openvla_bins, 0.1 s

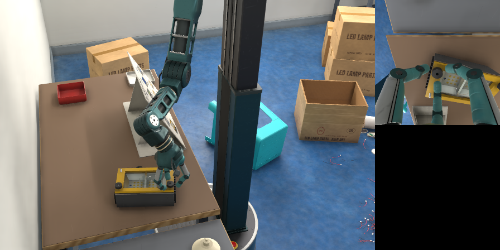R -59 194 1472, 0 81 59, -97 -14 19, 39, tips 0 -28 152, 24 14 152, -25 14 152. Base. Camera 1117, 0 -81 -58

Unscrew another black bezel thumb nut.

128 128 128 130 163 152 69 128 128 128 128 128 128 128 128 128 128 128 128
